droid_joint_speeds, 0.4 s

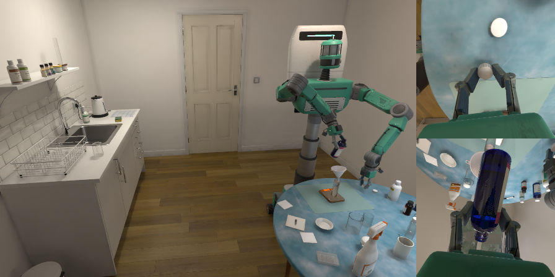R joints 116 13 52 127 44 65 -58, 472 -56 360, 68 13 -73, -19 98 0, 46. L joints 85 14 36 86 -91 -35 -6, 458 184 42, -1 -1 -100, 98 17 -1, 27. Torso joints 492. Base. Camera 1752 -969 1010, -91 6 -40, 7 100 -1

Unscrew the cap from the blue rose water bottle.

[-0.03, 0.06, -0.07, -0.02, 0.21, -0.18, -0.13, 0.68, -0.16, -0.05, -0.01, -0.20, 0.03, 0.06, -0.08, 1.00, -0.001, 0.000, 0.000, 0.000]
